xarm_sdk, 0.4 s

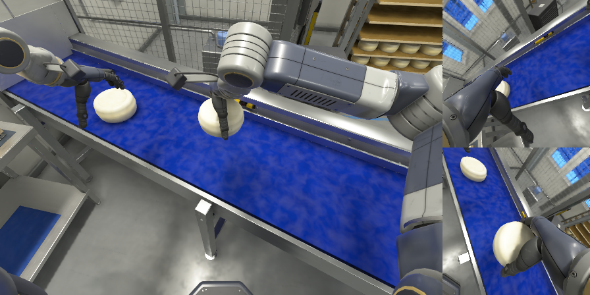R 496 0 336, -4 -1 -100, 98 18 -4, 96, tips 16 -13 122, 22 112 121, 4 108 125, -12 103 123, -28 102 104. L 538 301 337, 0 0 -100, -96 29 0, 96, tips 16 30 112, 21 -123 112, 4 -124 113, -12 -125 110, -29 -120 90. Base. Head 0 52. Camera 111 -2 704, 62 0 -79, 0 -100 0
right.set_servo_cartesian([495.7, -0.1, 335.9, -177.8, -0.1, 100.6])
right.set_gripper_position(850)
right.move_thumb(15.7, -13.3, 122.3)
right.move_index(21.7, 112.4, 120.8)
right.move_middle(4.1, 107.7, 125.3)
right.move_ring(-12.4, 102.6, 123.0)
right.move_little(-27.9, 101.7, 103.8)
left.set_servo_cartesian([537.9, 300.7, 337.1, 179.9, 0.2, -107.0])
left.set_gripper_position(850)
left.move_thumb(15.6, 30.3, 112.2)
left.move_index(20.9, -123.4, 112.2)
left.move_middle(4.1, -124.0, 113.3)
left.move_ring(-12.5, -124.5, 109.8)
left.move_little(-29.1, -119.7, 89.7)
base.move(0.0, 0.0, 0.0)
head.move(-0.1, 51.5)

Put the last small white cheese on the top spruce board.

right.set_servo_cartesian([495.3, 1.9, 337.7, -177.9, -0.1, 100.6])
right.set_gripper_position(827)
right.move_thumb(11.7, 5.0, 124.3)
right.move_index(19.7, 83.9, 127.9)
right.move_middle(4.3, 92.9, 126.5)
right.move_ring(-10.5, 95.1, 124.3)
right.move_little(-27.8, 101.7, 104.0)
left.set_servo_cartesian([537.5, 302.6, 336.8, 180.0, 0.1, -107.0])
left.move_thumb(15.5, 30.3, 112.2)
left.move_middle(4.1, -124.1, 113.3)
left.move_ring(-12.4, -124.6, 109.8)
left.move_little(-29.2, -119.9, 89.4)
base.move(19.6, 106.9, 9.3)
head.move(0.1, 51.6)
